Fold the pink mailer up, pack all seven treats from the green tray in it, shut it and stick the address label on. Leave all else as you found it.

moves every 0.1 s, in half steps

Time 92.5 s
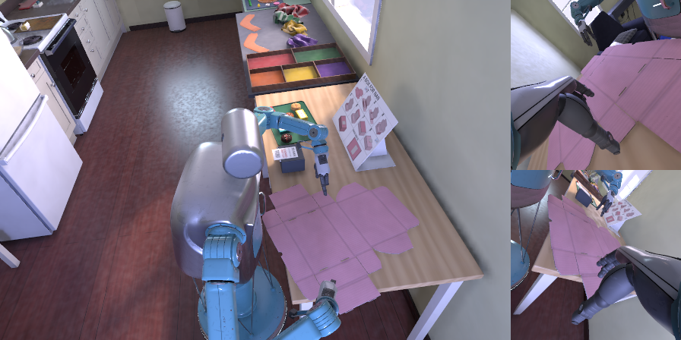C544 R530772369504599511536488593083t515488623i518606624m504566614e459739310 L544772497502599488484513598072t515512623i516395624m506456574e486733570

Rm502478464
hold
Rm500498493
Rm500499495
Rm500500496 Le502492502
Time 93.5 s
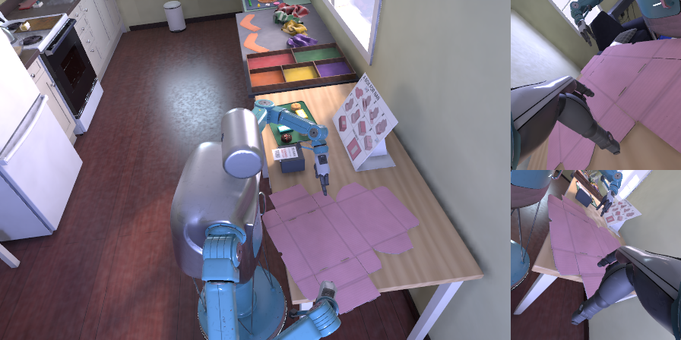C544 R530772369504599511536488593072t515488623i516605624m506544574e459739310 L544772497502599488484512598072t515512623i516395624m506456574e488725572

Le502486502
hold
hold
hold
R543512509500492500500t500504501i500491501e549554529 L458512514t500496501i499503501
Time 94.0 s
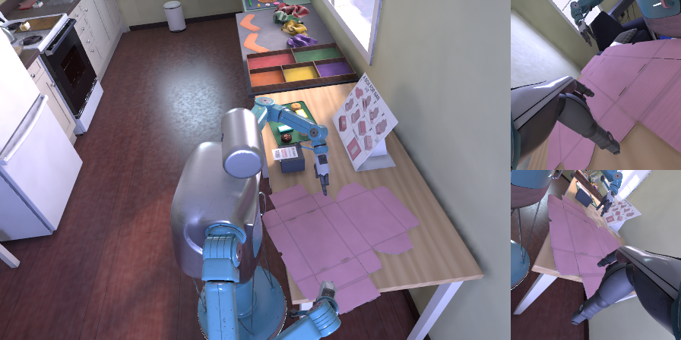C544 R530772369504599511536488593072t515488623i516605624m506544574e459739310 L544772497502599488484513598072t515512623i516395624m506456574e488723572

R586522519500484500500t500509501i500486501e600582557 L417522527500502500500t500491501i499509501
R608526528500478500500t500511501i500484497 L394528535t500489501i500511501
R614526528500476500500t500512500i500486490 L385528540500502500500t500488500i500511500
R616524529500476500500t500511496i500486483 L385526544t500489495i500512492
R611524530498476498500t500512489 L393526543t500488489i500513486
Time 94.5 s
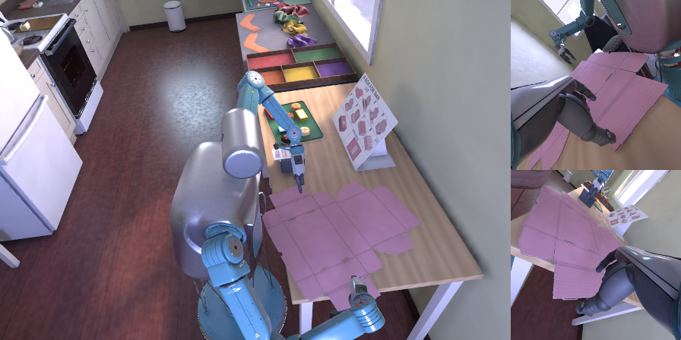C544 R557779375501599513517487598045t515503624i516582616m506544574e490752327 L517779506502599488485512598049t516497624i515410624m506456574e474689572

R576540522498484498500t500513483i500497492 L427542528t500488483i501512483
R529566511t500508487i500499498 L469564507t500492488i500503493
R504568502t500504492 L494564495t500495492i500503495
R500548500t499501500i500498499 L501544494t500497499i500502500
R499524506t500500499i500500499 L503522490t500501500i500500499
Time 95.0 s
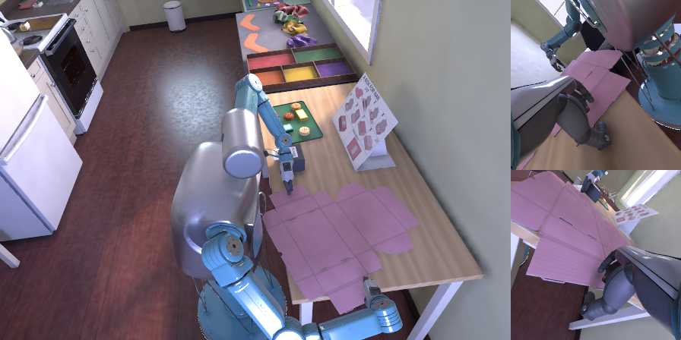C544 R567792378501599512510488599030t516515608i516577608m506544574e499755336 L508792509502599487486513598030t516484608i516422609m506456574e473695574

R495508513t500501499 L506510485t500497500i500502500
R494502517i500501500 L508508481t500491498i501508497m500500497
R494502517 L510506479t501484497i502515495
R491502505 L518506482t500499499i500500499m500501500
R489500491500502500500 L529502489t500505501i499493501m500500502
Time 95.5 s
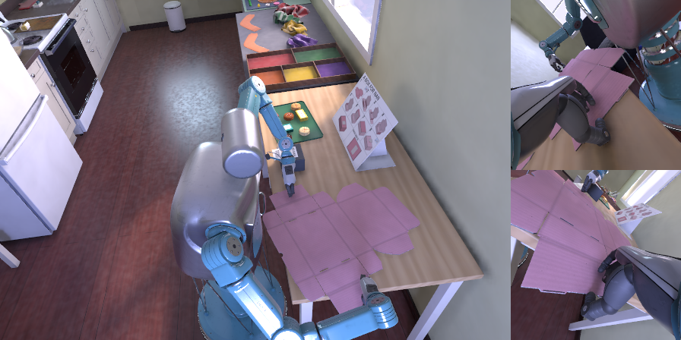C544 R566793381502599512510488599030t514515607i516577607m506544574e498756337 L510793505502599488486512598019t517479606i517433606m506456572e477698574

R486502482502506500500 L545504493t499506501
R484502476502508500500t502501499 L555506496t498504501
R481502472500508500500t502501499 L565510497
R479500470500510500500t502501499 L573510496t496501500
R477502471500510502500 L579510492
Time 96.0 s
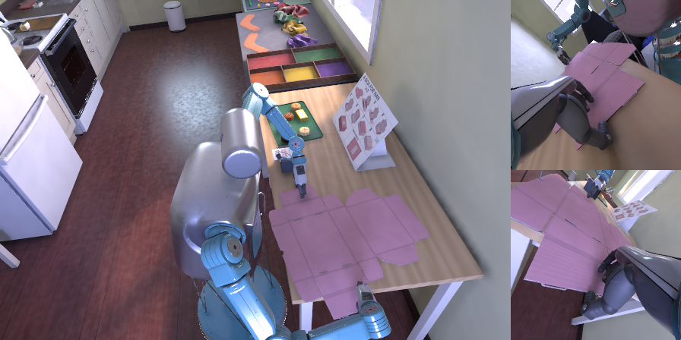C544 R561793374503599512517488598029t516517607i516577607m506544574e490756331 L524793504501599489485511598031t518485607i516423607m506456574e480708575

R477502471500510502500 L581510491t495500500
R475500473500510500500 L580508486
R475500475500510500500 L576508482t495499499
R476500477500510500500 L575506480
R476500479500510500500 L574506482t497498499
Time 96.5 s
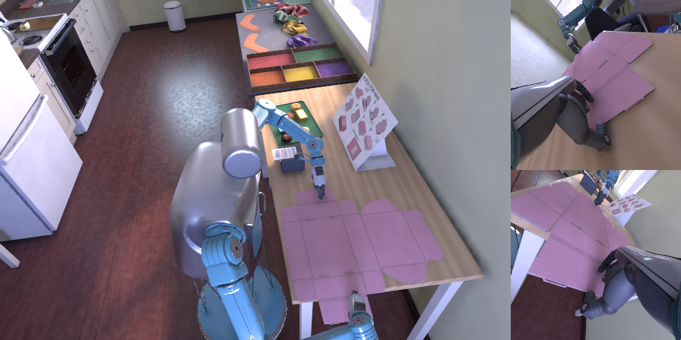C544 R554794367503599511525488596029t516517607i516577607m506544574e480756325 L542793501502599489485511598031t515485607i516423607m506456574e488727571

R478500482502510500500 L568506483498502500500
R477500485502508500500 L562504483
R479500490500506500500 L554504482t500499499
R483500492500506502500 L548504483
R488496499500498502500 L530500487498506500500t501499499
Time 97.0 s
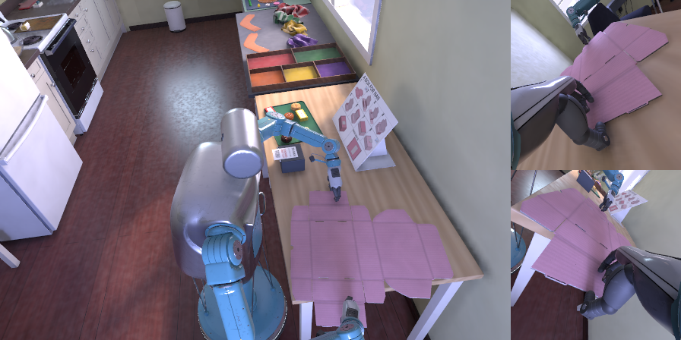C544 R548793363504599511532488594029t517517607i516577607m506544574e472754321 L558793497501599488486512598029t514484607i516423607m506456574e499738563

R493490505500488500500t500501500 L509494489498512500500
R497486508500488500500 L499488490500512500500t502499499
R499482508 L497482490
R499478510 L499476488t502498499
R500474514t500502499 L500472486
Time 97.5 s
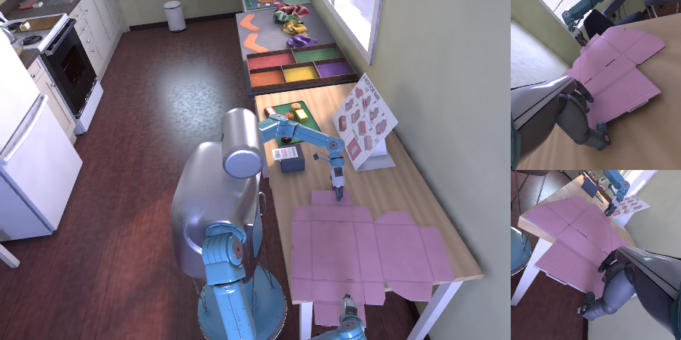C544 R547789363503599511527489596031t516515608i516577607m506544574e473752320 L561789495501599489493512599030t515485607i516423607m506456574e501739561

R502470518502500500500 L500470484498500500500
R502468520t500503498 L498468480
R501470524 L497468475t501496498
R503472526t501504498 L497470470
R505474531 L496474465
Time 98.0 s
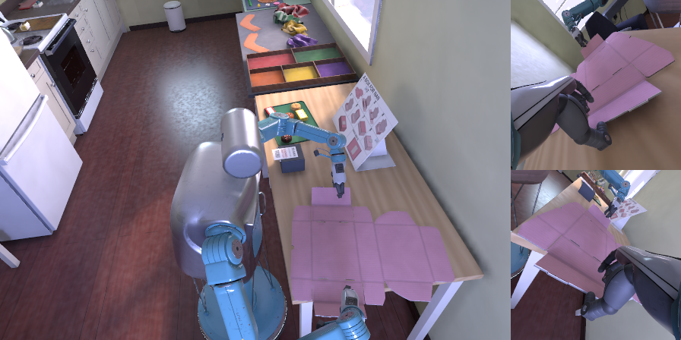C544 R547781367503599511527488595030t515516607i516577607m506544574e476751319 L561781492501599488493512599030t516484607i516423607m506456574e503737561

R504476535 L494478459
R504480537 L493484457
R504486537 L494490461t500497499
R503494526 L495498471
hold
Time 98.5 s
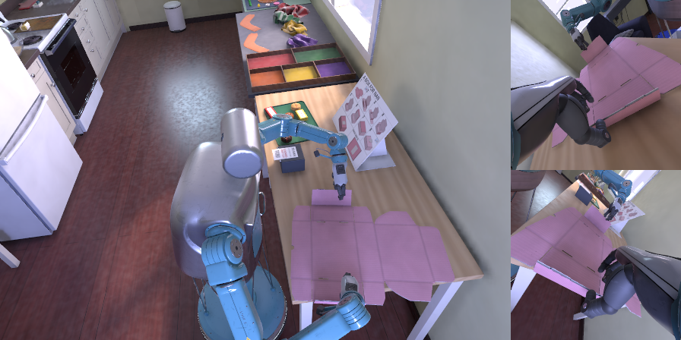C544 R548775375503599511527488595027t516519606i516577607m506544574e480751321 L560775484501599488493512599026t516481606i516423607m506456574e507738559

R502500504 Lt500501500
Rt500499500
R502502502 Lt500502501
Rt500498500 Lt500502501
R501500490 L501500510t500502501
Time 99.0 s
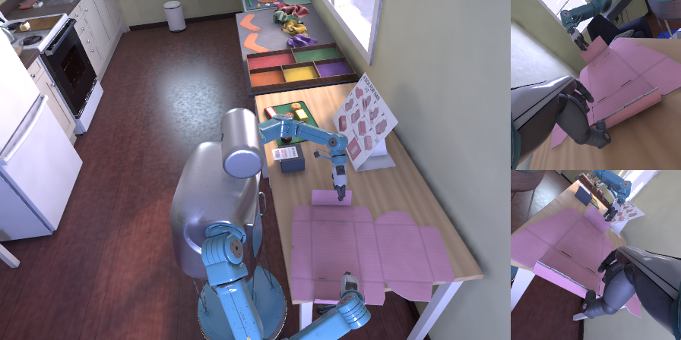C544 R548775375503599512527488595028t516518606i516577607m506544574e480751321 L559775483501599488493512599028t516482606i516423607m506456574e507738559

R497496468 L505496533
R508488461500502500500t500499500 L516488540500498500500t500501500
R533480475500506500500 L538480520500494500500
R563480499500508498500t500499500 L561482493500492498500
R585494515497508494500 L580492468501492492500
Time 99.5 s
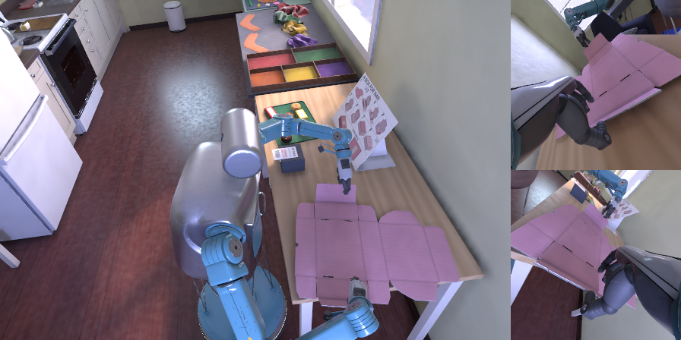C544 R554772369504599512531487594029t516516607i516577607m506544574e484749322 L567772488502599487490513599029t516484607i516423607m506456574e509737557

R596504524495508489500 L589500457503492488500e562510446
R599506529495508487500 L591504456503492488500e561506442
R597506531495508487500 L591506456502492486500e557506438
R593506530496508485500 L590508453502492486500e553504435
R598516525496508485500 L593514454503492486500
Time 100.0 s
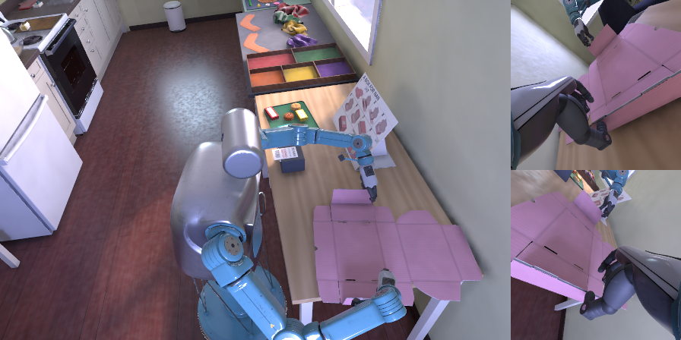C544 R580773376514599507536488593030t517516607i516577607m506544574e502749334 L591773476513599490484512598030t516484607i516423607m506456574e525739541

R607532516493508487500 L603530461503492486500t500499499
R610542510493506489500 L604542469503494486500
R602542507493506489500 L593544476505494488500
R590538506493506489500t499501499 L581538479505494488500t500501500
R556524502 L550524487t500501500
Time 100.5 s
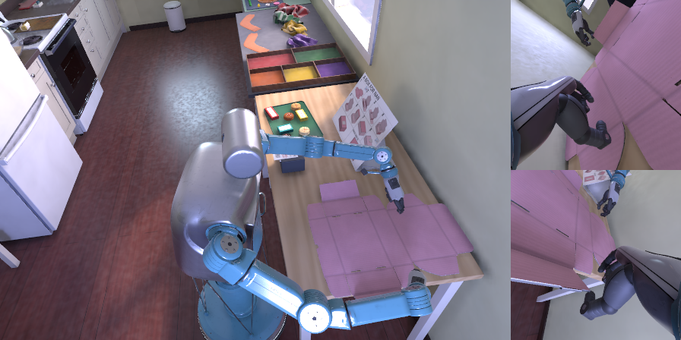C544 R607782378523597502540489591029t516516607i516577607m506544574e519741352 L617783468522597494480511597028t516483606i516423607m506456574e537737517

R520510500496502496500t499500500 L519510496
Rt500499500
hold
R502502500
hold
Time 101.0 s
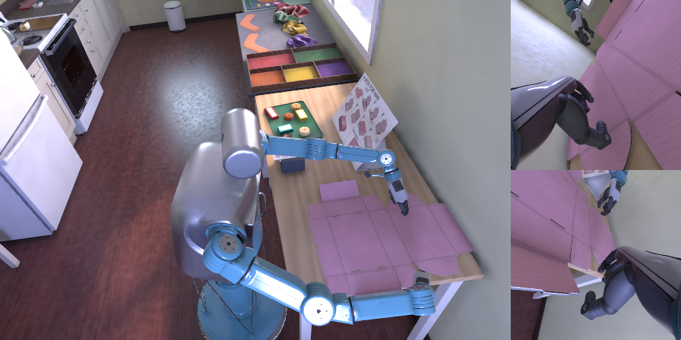C544 R610783378525597500540490591029t516516607i516577607m506544574e521740354 L619784467524597494480511597029t516483607i516423607m506456574e538736514

hold
hold
hold
R478498534497486506500t500495506i499505507 L464498496502502504500t499505506i499495506
R456496568497470510500t500491512i499511515 L427496490505506509500t499509512i499489514
R442492586495464512500t499487516i499515517 L409496488505508511500t499513516i499486517e469520565
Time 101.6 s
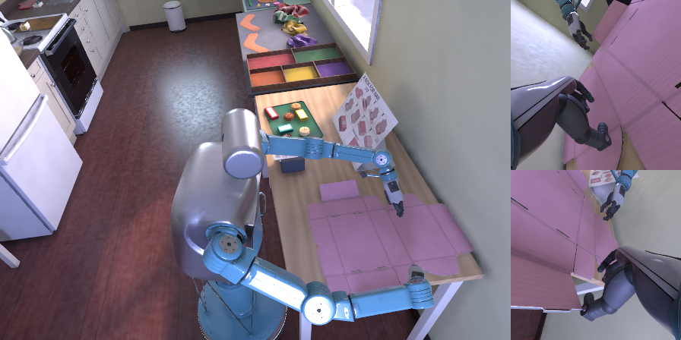C544 R606783385521598501531492595036t516512612i515583615m506544574e521741355 L612783466521598496481508598036t515488612i515417614m506456574e535740521

R438492586495464512500t496482512i500516511 L409494482505508513500t500517512i500484511e474510556
R438492586495464512500t499483506i501512504 L408490480504506515500t499516506i500485503e477506546
R440492588495464513500t502487501i501510499 L407490484504506515500t503514501i501488499
R440488592495464513500t502492499i500507498 L407488486505508513500t501508500
R440498588497466512500t501496499 L413498487505508513500t500505499
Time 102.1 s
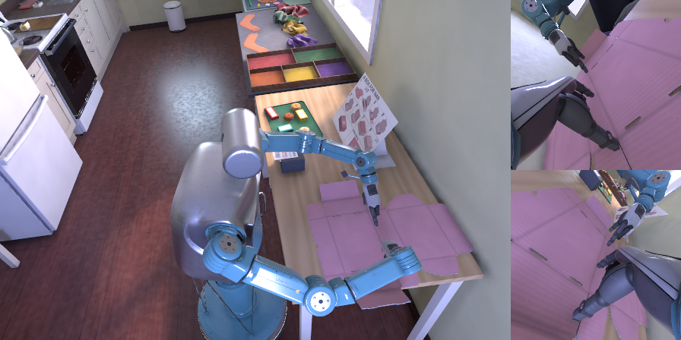C544 R589781409510599501498499600068t516490624i515602625m506544574e522743363 L586781463511599500487502599070t517510624i515394624m506456574e528742534

R462532554497478508500 L443530492
R486562517 L476562497
R498556500 L496556498
R500534500 L502532498
R500526500 L502526500
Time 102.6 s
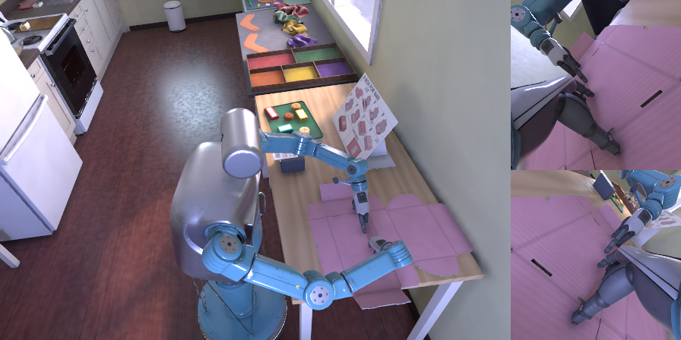C544 R584789416507600501488500599072t515487623i515604624m506544574e522746367 L579789461508600500488501599073t515514622i515395624m506456574e525746535

R498532498500502502500i501502499 L498532500502502502500
R475534487498506502500e476532465 L485534494502508502500
R448536476498512502500i502504499 L467534484502512502500t501496502
R429534470497514506500t506503501i504504499 L456534479502516504500
R423532469497514506500t512502502 L450532476504518504500t504493503i505498500
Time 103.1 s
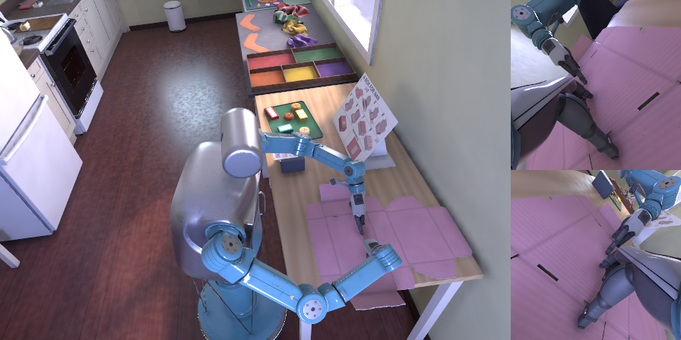C544 R578790415510599501494499600073t505487621i510605623m506544574e514753358 L576790459509600499493502600075t511516621i511396623m506456574e524747535

R425532472499514506500t515502502i507501500 L448530474503518506500t507492503i507498500
R427532472499514508500t518502503i508501501 L447528472503516506500t508492503
R425530470499514510500t520503503i509501501 L447526472503516506500t509491504i508499501
R429530470499514508500t521503502i510501501 L450526475504516504500t510491504i509499501
R452532479t521503502i509499501 L466524482504512504500t510490504i509499501
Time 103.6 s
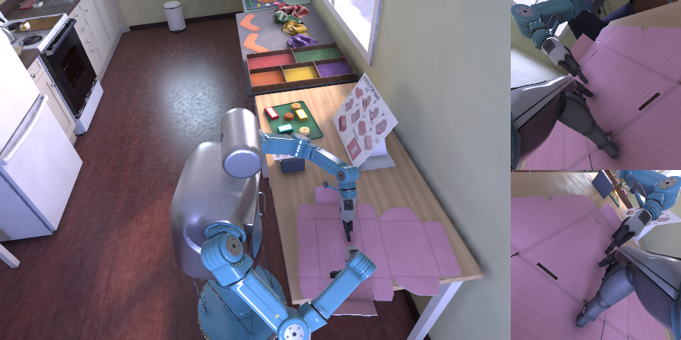C544 R559790408510599499509500600073t508488622i514608623m506544574e500760344 L563790452509600498508501600076t512516621i513394623m506456574e523749535

R475528489t521503501 L483522492i508500501
R488512495t521503501i507498501 L490508497t509489504i507500501
R497496494501502508500t511504502i502489503 L498490500t504490503i502503501
R531482473504510502500t500509502i497483503 L535478516498492502500t500489502i498509502
R568472451506520497500t493513501i494480496 L575468532494482497500t497489501i496512502e509474507
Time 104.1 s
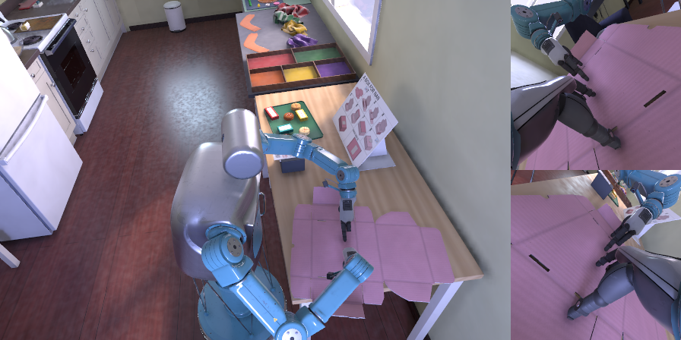C544 R559788404507600500512500599066t523491624i519599625m506544574e500760342 L564787453507600499508501600063t518506625i518399626m506456574e524748534

R585466439509524495500t492513499i496486492 L594466540492478497500t497490499i497511500
R585464437509524495500t496510496i499489486 L596468540492478497500t498490495
R583464439507522495500t499510490i501491486 L598468543492478497500t499489489
R585470443505520494500t500512483i500496492 L604472545492480495500t500488483i499504491
R600494450501518490500i500497496 L613494538495484489500t501492488i500510484
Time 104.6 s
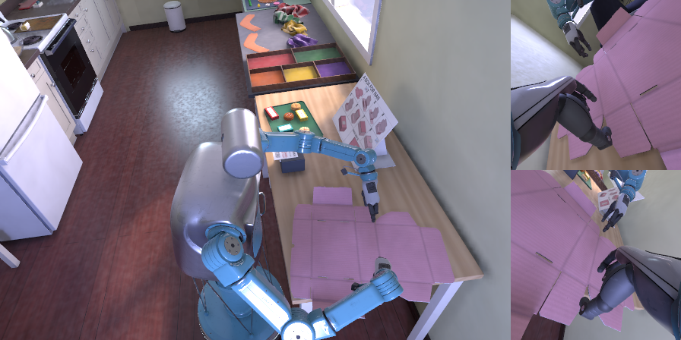C544 R579779390512599504530492595038t516508619i516579610m506544574e507752342 L588779463510599494490507599042t515491618i515411626m506456574e529741533

R613520456498514486500t500504492i500499499 L618518527500486484500t500496492i501510483
R611530462496510483500t499502501i500497499 L613526516502488484500t500496498i501505499
R600526467496510485500t501510499i502489496m500500497 L603522511502490484500t501486496i501510503m500500497
R575518474495508487500t500501499i500500499m500499500 L578516508502494486500t500500501i500500499m500501500
R538510488m500500501 L540510504t500495500i501509492m500500499
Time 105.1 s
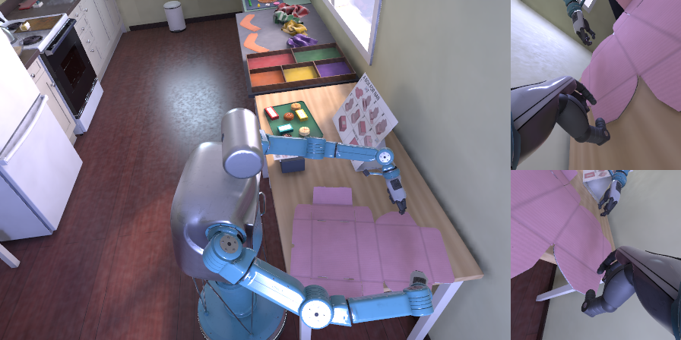C544 R609784378523597501540489591022t516521608i517571606m506544573e520741354 L619783469523597494480511597020t516477607i516427614m506456572e538736515

R510504497i499506502 Lt500507500i499491498m500500502
Lt500504499i500497497
hold
hold
hold
R500502500
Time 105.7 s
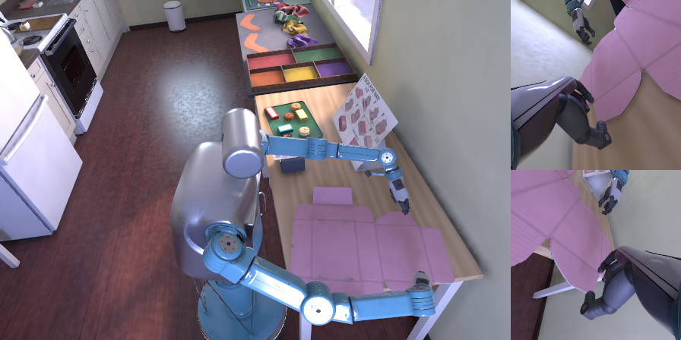C544 R610784378525597500540490591029t516516607i516577608m506544575e521740355 L620783469524597494480511597028t516483607i516423608m506456574e538735513

hold
hold
hold
R494528499500502500500 L503526494500502500500
R490554499500504500500 L505552490500504500500
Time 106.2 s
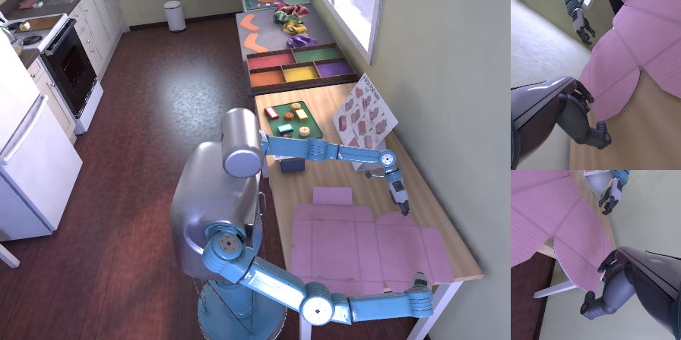C544 R609788378525597500541490591029t516516607i516577608m506544575e520741355 L620787468524597494481511598029t516483607i516423608m506456574e539736512

R492556499 L501552490
R497540506 L499536492
R501520512 L497520492
R502512516 L496510485
R504508517500500502500i500502501 L496508481
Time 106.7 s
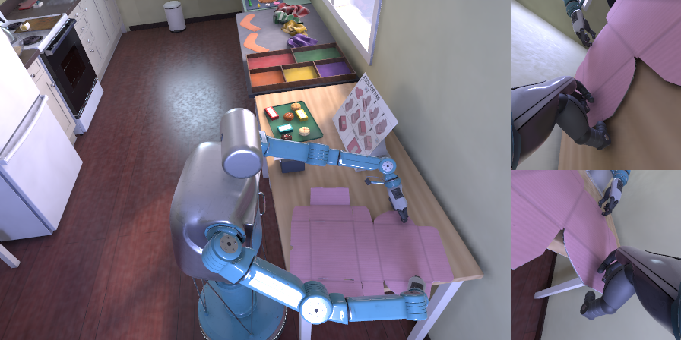C544 R609794379525597500542489590028t516516607i517574606m506544575e520744357 L620793465525597494481510598029t515483607i516423608m506456574e539737506

R502506518 L498508482
R502504514494500501500i499505502 L498504484504500500500
R501500508486500502500 L498500486510500499500t502499500
R499496506477500504500i499506503 L497496488518500498500
R499492506474500503500 L497492490526500497500
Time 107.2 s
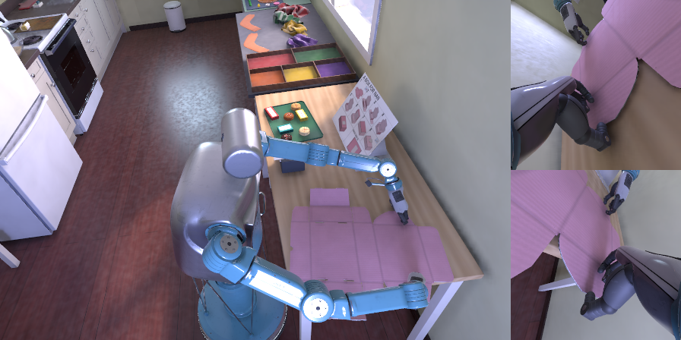C544 R610793381524597491543497590029t516516607i516575606m506544575e520744358 L620792464525597502481503598030t515485608i516424607m506456574e539737506

R499492506474500503500t500501499i499506503 L499488492525500497500t502497498
R502492502478500502500i499505502 L500488496521500496500t502497498e506484503
R500488502482498502500 L499488494518500498500i499499500
R500484504484498502500 L499488494516500498500t500500499
R501478508490500501500i500499499 L499482492510500501500t499501500
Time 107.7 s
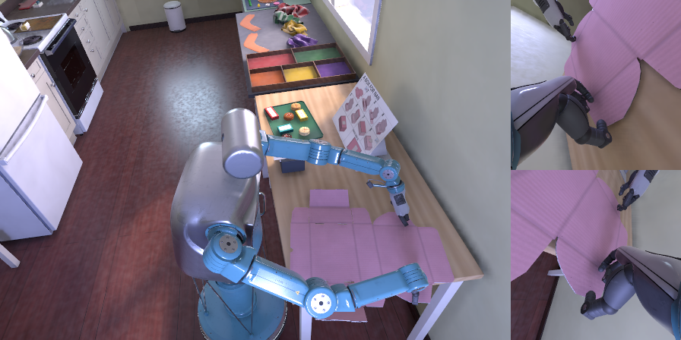C544 R609789382522594472542517589031t516517607i515581609m506544575e522741359 L620789463528593522482483597028t517482606i516422608m506456574e540733506

R501476512500500502500i501496498 L499478490500500502500
R500470514514500498500 L500472484484500500500i500501500
R500468518529500493500 L498468482470500499500
R502468522537500494500 L498468480463500504500
R505470527538500498500 L498470478465500506500
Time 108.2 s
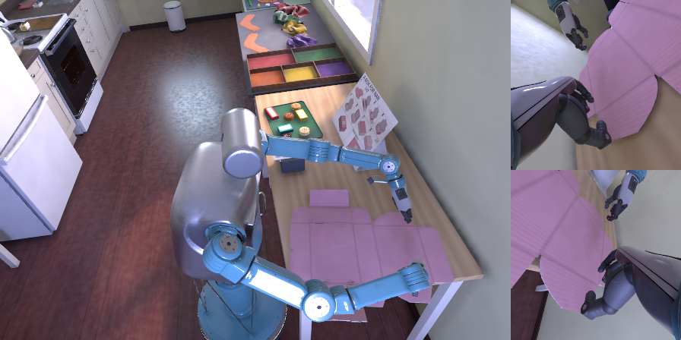C544 R610781388525596492542496591029t516517607i516578607m506544575e521742357 L619781457526597501482504598028t516483606i516423608m506456574e540733508

R507474531526500501500 L499478474477500506500
R504480535 L497484475490500503500
R502484536 L497488475
R502490536 L496492477
R503496532 L496494477
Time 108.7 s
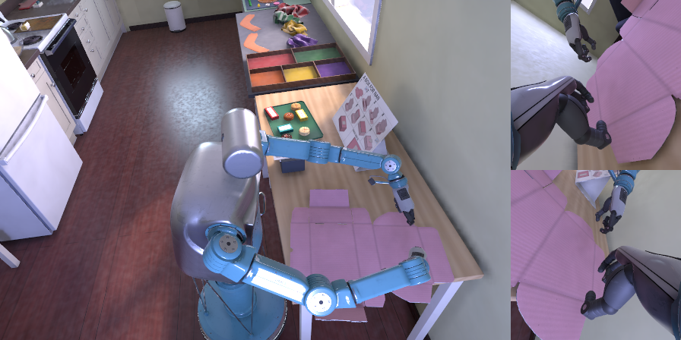C544 R611777397525597500542489590029t516517607i516578607m506544575e523741361 L618777450524597494481511598028t516483606i516423608m506456574e540733506

R503500526 L496494479
R502502514 L497496488
hold
hold
R500500500
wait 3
R500498500
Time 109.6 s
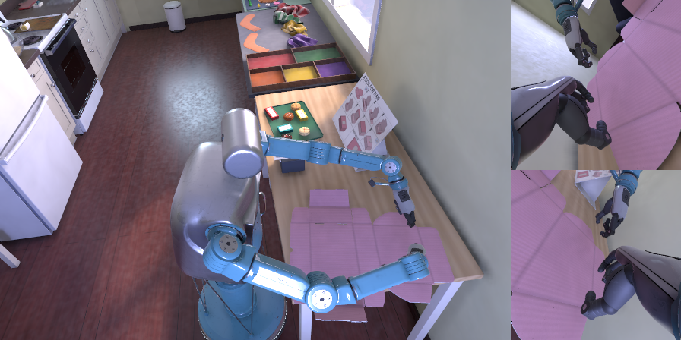C544 R611777400525597500542489590029t516517607i516578607m506544575e523741363 L618776448524597494481511598028t516483606i516423608m506456574e540733505

hold
hold
hold
R492508465504492498500t500494507i499505507 L498512538500498500500
R481518432506484497500t500490513i499511515 L494524576500496500500
R477522417508482497500t499486516i499515517 L495532588500494500500
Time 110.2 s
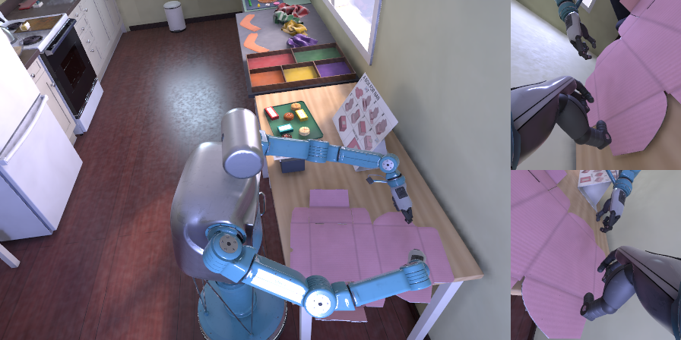C544 R609778393526597504537487592036t516512613i515583615m506544575e522742359 L617779456524597495480511597028t516483606i516423608m506456574e539736511

R478524425508482497500t498483512i500517511 L498534578500494500500
R485546454506488499500t500486506i500512504 L497548548e487516525
R494564485504496500500 L496560516e494516499
R498552500t501496500 L500550500e497514488
R498530500 L500528496
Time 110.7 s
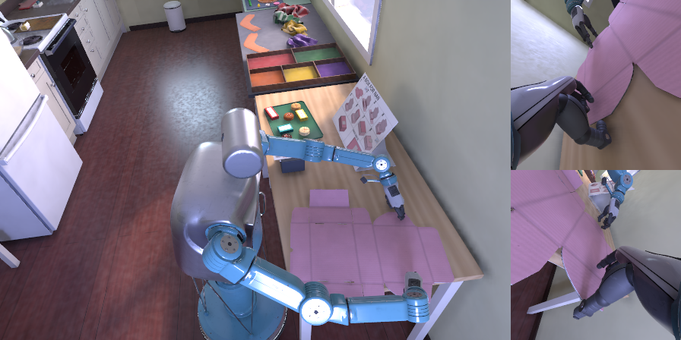C544 R606790383526596511528481594064t515494625i515601625m506544575e519744356 L617791467525597495477511597028t516483606i516423608m506456574e536740516

R498518498498500500500 L500518496
R500516500t500502500i501496500 L501516494
R503514506500500500500t500507500i501490501 L499512488t500501500
R507516513504500500500t500511499i501486497 L500510482
R508520515504500500500t500510496i501486494 L500510478
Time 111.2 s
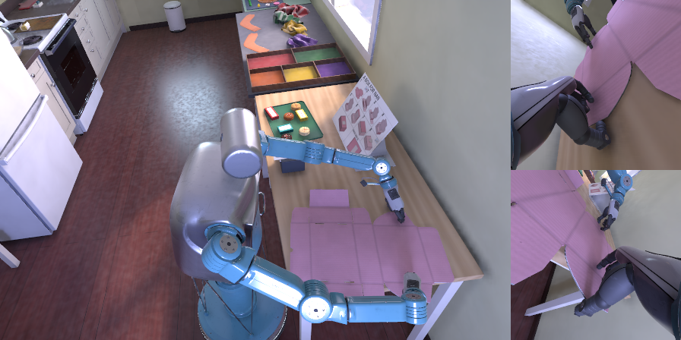C544 R606792384528595513528479594056t516499625i515597624m506544575e520744358 L617793465525597495477510597028t515483607i516423608m506456574e536741514

R508522515t500508493i501491498 L500508480
R507518509492502503500t500508500i501488502m500500499 L500504484504500500500t501500500
R506512505483502506500t501518503i502477503m500500497 L500500486510500501500
R504510500473500509500t501529502i502467499 L500496486518500500500t503499500
R504512502469502511500t502533498i503465496m500500497 L500494486524500499500
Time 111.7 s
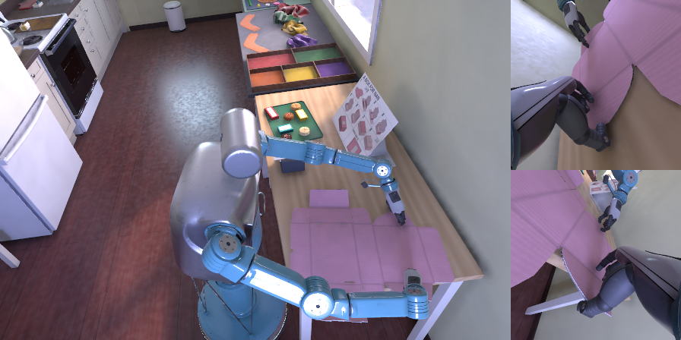C544 R608791386527596508528484595047t515504624i514589623m506544572e522742360 L616792463525597504477502597031t514486608i516423607m506456574e537739512

R502514504469502511500t502536496i504464494m500500497 L499492488525500497500t503497499i500499500
R501518508469500511500m500500497 L501492490520502498500t503497498
R501518510468500513500t502529495i503481492m500500497 L501490490518502498500t503496497
R499518510468500513500i503482492m500500497 L501486488516500498500t503496497
R498514504464502512500t502510498i502490495m500500497 L502480486510498501500
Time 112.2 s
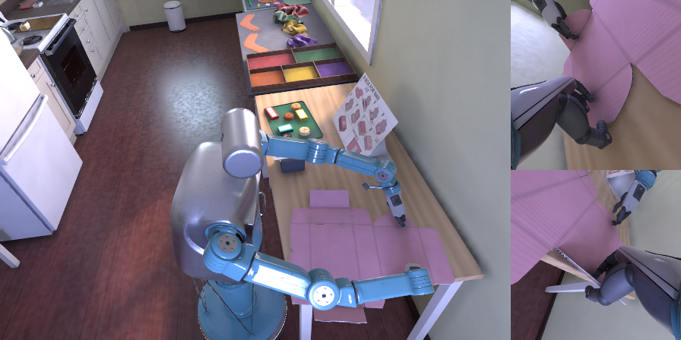C544 R608789387520597485528509596005t516534621i516564618m506544568e525737364 L616790463528594521478484596028t518482606i516423607m506456574e539736510

R498506502462502512500t500500501m500500497 L499476488502498502500t499501500
R498502502462502514500t499497501m500500497 L500470486486500500500
R500496504466502512500t499497501i501494498m500500497 L500466482470500499500t498502501
R507482513492508503500i501496499m500501498 L500468478464500502500
R514468524521514492500t501503496i502493489m500501498 L499470476465500504500
